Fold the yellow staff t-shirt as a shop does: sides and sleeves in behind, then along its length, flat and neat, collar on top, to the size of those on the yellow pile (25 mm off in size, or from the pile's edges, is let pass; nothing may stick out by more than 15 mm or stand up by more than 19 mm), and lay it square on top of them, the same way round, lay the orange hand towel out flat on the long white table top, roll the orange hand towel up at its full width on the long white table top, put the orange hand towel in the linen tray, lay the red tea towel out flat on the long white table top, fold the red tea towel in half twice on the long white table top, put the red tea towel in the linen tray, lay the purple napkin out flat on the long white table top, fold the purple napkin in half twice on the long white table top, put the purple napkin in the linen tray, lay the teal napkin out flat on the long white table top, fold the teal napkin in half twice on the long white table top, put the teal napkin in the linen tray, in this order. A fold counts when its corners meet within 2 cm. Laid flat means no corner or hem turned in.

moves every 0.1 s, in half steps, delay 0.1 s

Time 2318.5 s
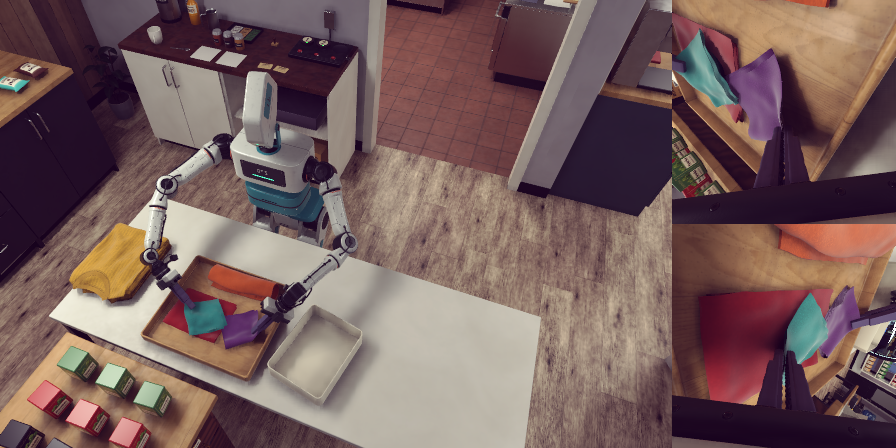C550 R355922485558567453563427475005e325849587 L421924459433570475573568496003e511881536

R502498508500508500500 L504498508500494498500
R502496510500508500500 L504498510500492500500
R504498510500508500500 L504498508500492502500
R504500510500510500500 L506498508500494500500
R502498512500510500500 L504498508500494500500
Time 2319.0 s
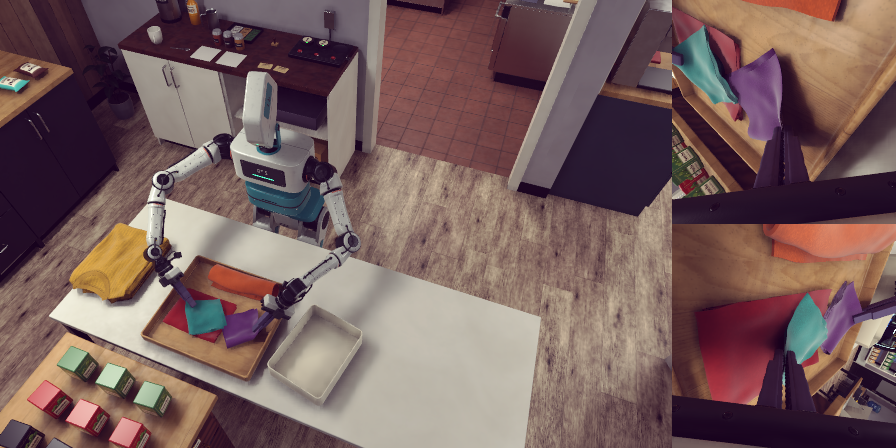C550 R355921488554567448561427469005e320845591 L422923462435570470573568501003e515882537

R504498512500508500500e488478510 L504498508500492500500
R504498510500508500500 L504498508500492500500
R504498510500508500500 L504500508500494500500
R502500510500508500500 L504502510500494500500
L502498506
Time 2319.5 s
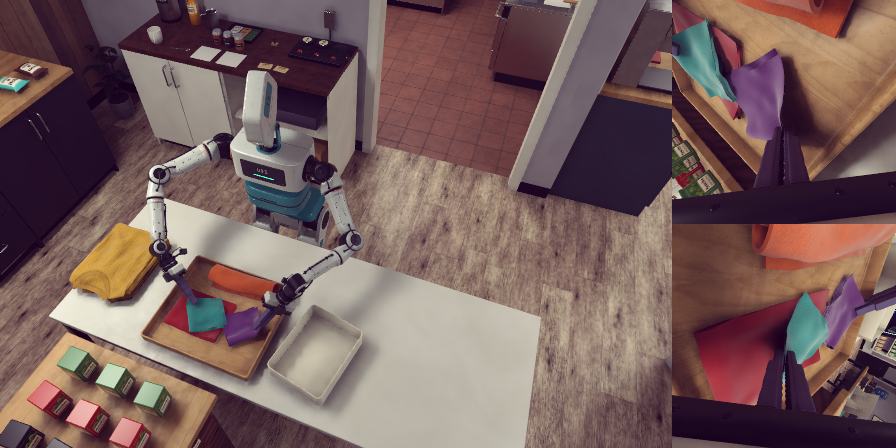C550 R356921490549566444558427465005e318840595 L423923464437570466573568506003e518882539

R502500502502502500500
hold
hold
hold
R500498498 L498498498500498500514
R502496498498500500505 L496496498500498500507
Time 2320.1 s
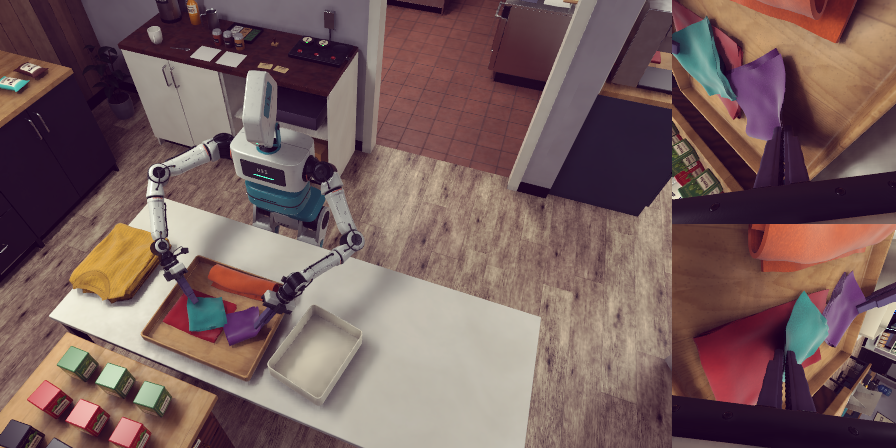C550 R357921491549567444558427464005e318839594 L423923464437570465573568506003e518882539

R504494498 L496496500
R502496498500500500510 L496496500500500500507
R504496498 L496496500
R504496498500500500505 L496496500500500498503
R504496498 L496496500
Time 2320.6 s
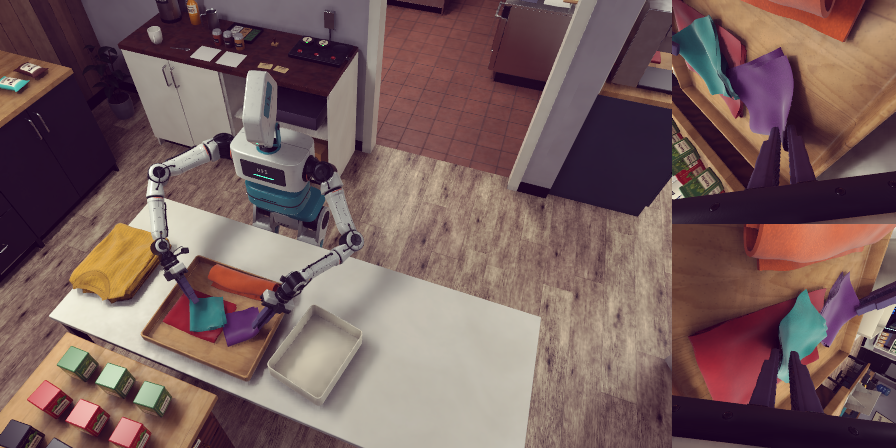C550 R358920490549566444558427464020e318838594 L422922464438570465573568507020e517881539

R502496500 L496496500
R498494504 L504496504
R492494510 L510494508
R488492514 L516494508
R488492512500500500504 L516492508500500502505
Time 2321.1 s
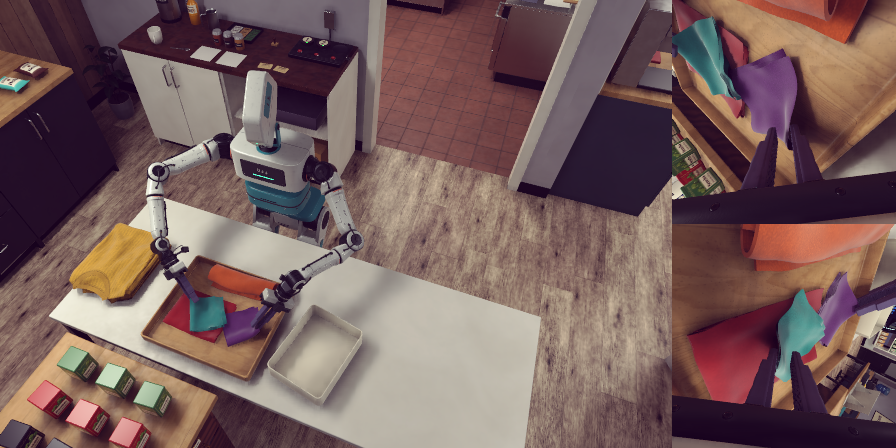C550 R357918491549566443558427464020e317837596 L423920465438570465573568507020e519881539

R488492512 L514492508
R490494514500500500503 L514492508502500500503
R488492514 L514492510
R488490514 L514490510
R490488512 L516488508
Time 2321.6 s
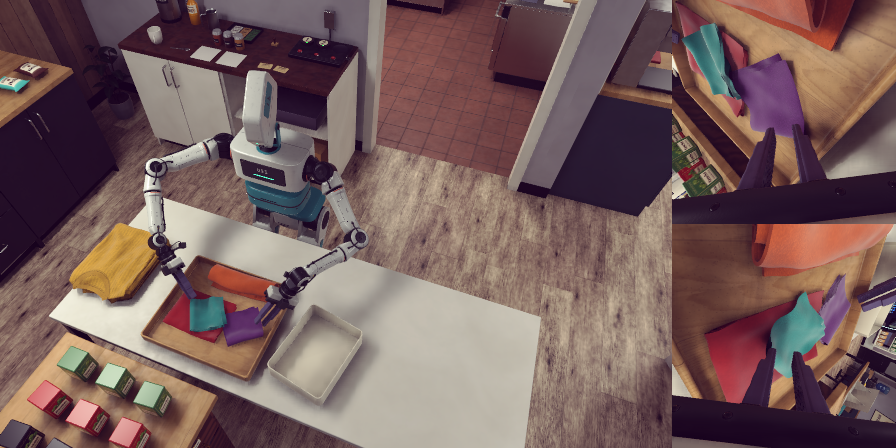C550 R354916495549566443558427464024e314835600 L427918467438570465573568507025e523880541

R488488512 L516488508500502500503
R488488514502500500503 L516488508
R488484514500500500516 L514486508500500500516
R490472512 L514472508
R490458512500498500528 L514458508500500500519
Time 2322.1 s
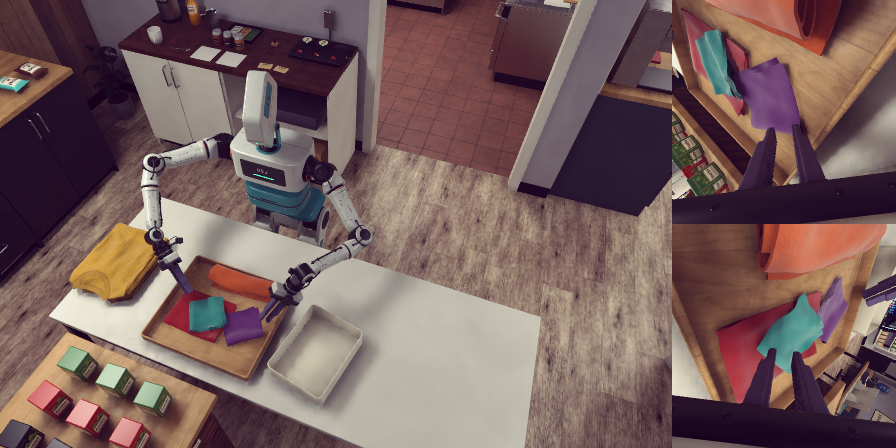C550 R351912499549566443558427464023e312831604 L432914470438570466573568507039e528877542

R488450512e492478522 L512448508
R490454512e490486524 L512452508
R494472506e494492514 L506472506
Re498496504
L500502500
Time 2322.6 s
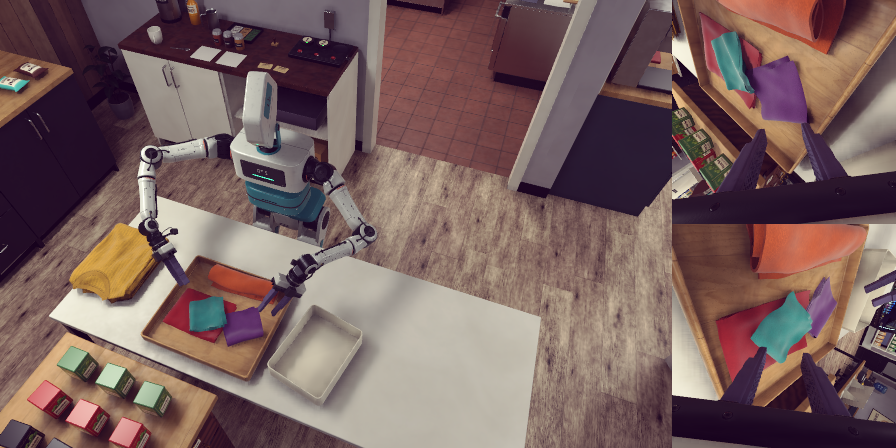C550 R348902501549566443558427464051e310827609 L434903471438570465573568507051e531874542

hold
hold
hold
R502500500
R502498500
hold
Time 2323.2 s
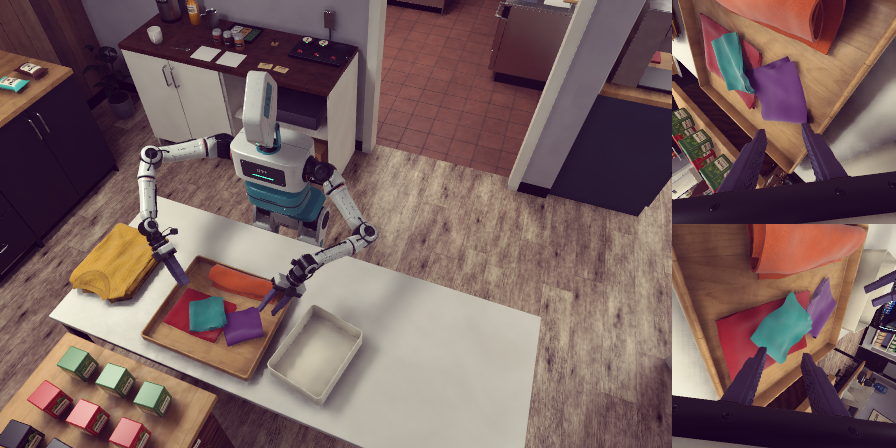C550 R348902501549566444558427464051e310827609 L434904471438570466573568507051e531874542

hold
hold
R506480512500500500517 L504480512500500500517
R510460526500500500534e491480532 L506458526500500500534
R511450532e487482540 L511448532e522476504
R511452532502500500540e487484538 L511450532500500500540
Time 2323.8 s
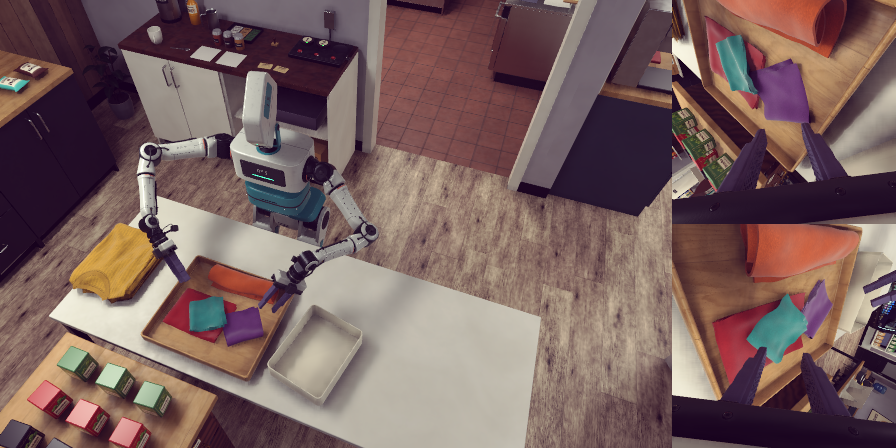C550 R350896505549566443558427464051e308824614 L435898475438570465573568507063e534871542

R510452530502500500540e491484536 L508450530500500500528
R513456532500500500532e491490538 L509454534500500500515
R515464546e487494548 L517462544
R519474562500500500505e483502558 L525472556500502500505
R521480568e481514564 L529480562
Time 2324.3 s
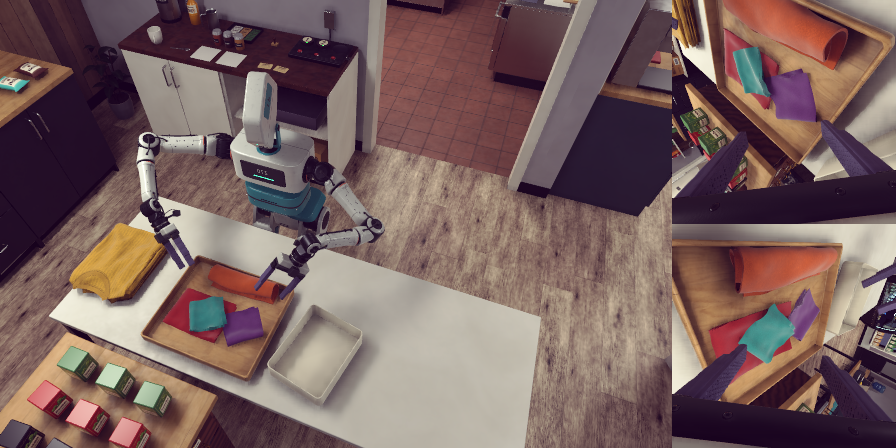C550 R354884515548567443558427464113e305821627 L439886485438570465573568507113e541865546

R521480568500498498505e485516562 L529480562502500500505
R519480568e487518562 L529480560
R517480568502500500505e489522562 L529482562502502500505
R519480566e493518560 L529480562
R521480566500498500505 L527478560500500500505
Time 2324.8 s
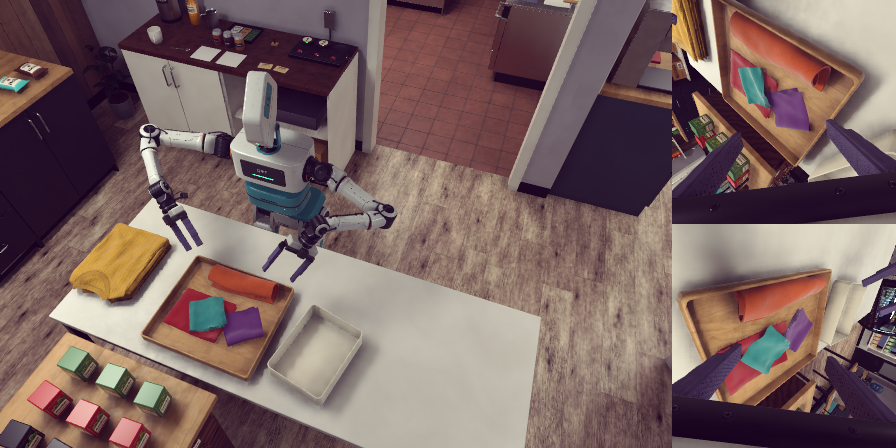C550 R359879534548567443558427464123e302827645 L448880502438570465573568507122e554853558

R521480568 L527478560
R517482564 L525482558
R511488538 L515490536
R504496512 L504498512
hold
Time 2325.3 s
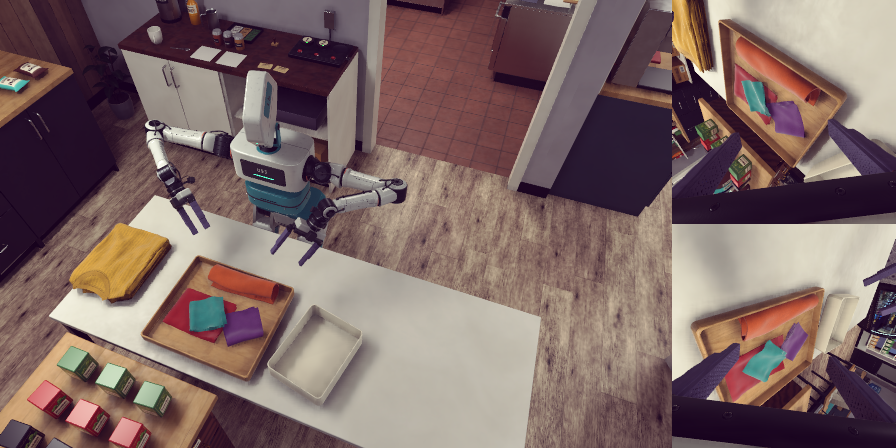C550 R363874549549566443558427465128e302832657 L453876515438570465573568507127e562837570

R500502498502500500500
hold
hold
hold
hold
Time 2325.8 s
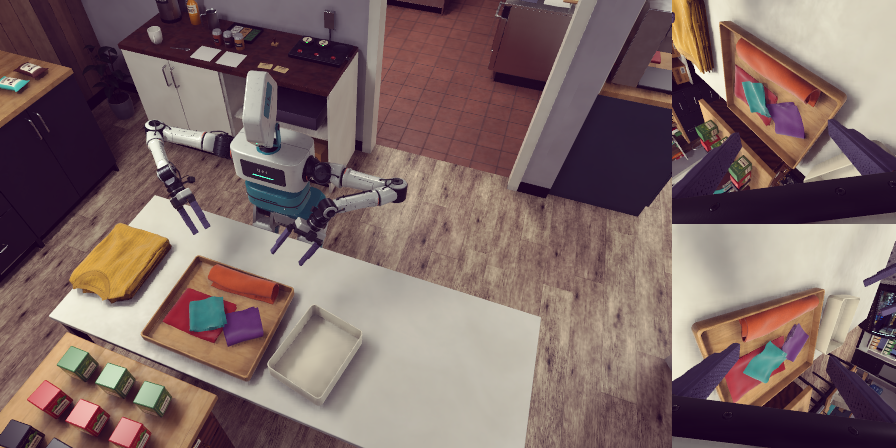C550 R363875548549567444558427464128e302832656 L453876515438570465573568507127e561837570

hold
hold
hold
hold
hold
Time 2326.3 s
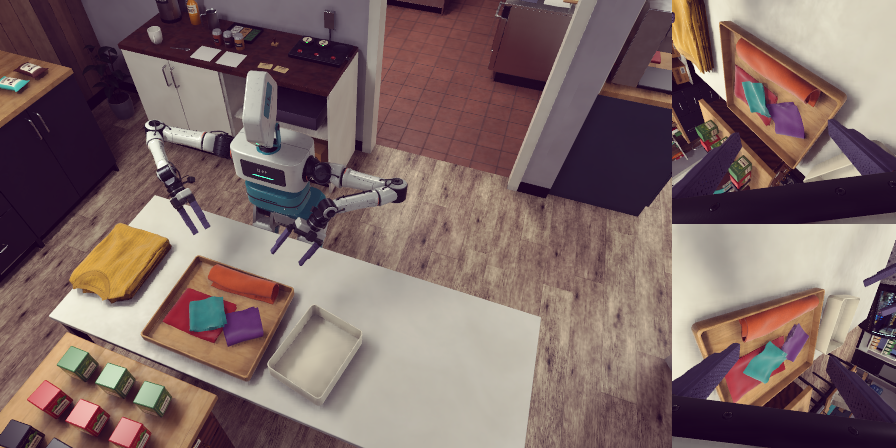C550 R363875548549567444558427464128e302832656 L453876515438570465573568507127e561837570

done
